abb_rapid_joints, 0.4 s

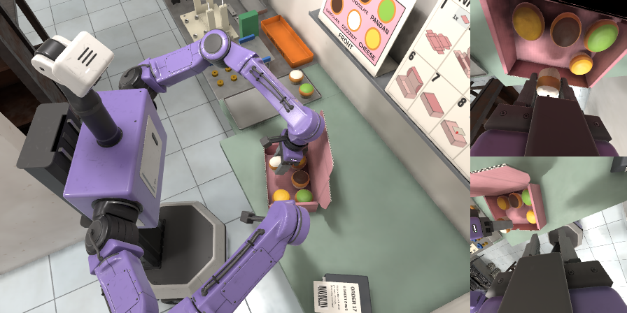R joints 122 59 72 105 -31 -93 70, 494 -197 180, 7 38 -92, 3 -93 -37, 40. L joints 115 9 64 71 -11 -109 87, 499 14 106, -29 0 -96, 0 -100 0, 46. Torso joints 680. Base. Camera 424 -507 1018, -6 52 -85, 100 -2 -8
T_ROB_R: MoveAbsJ [122.4,59.4,72.2,104.6,-30.8,-93.3,69.9], vmax, fine, tool0;
T_ROB_R: g_MoveTo 39.8;
T_ROB_L: MoveAbsJ [114.7,8.8,63.6,70.6,-10.8,-108.9,86.8], vmax, fine, tool0;
T_ROB_L: g_MoveTo 45.5;
Set_torso [679.7];
Set_base [0.0,0.0,0.0];

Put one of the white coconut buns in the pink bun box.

T_ROB_R: MoveAbsJ [122.3,59.5,72.2,104.6,-30.7,-93.3,69.8], vmax, fine, tool0;
T_ROB_L: MoveAbsJ [114.5,8.4,63.7,70.3,-10.6,-108.7,86.7], vmax, fine, tool0;
T_ROB_L: g_MoveTo 44.5;
Set_base [0.1,-0.1,0.0];
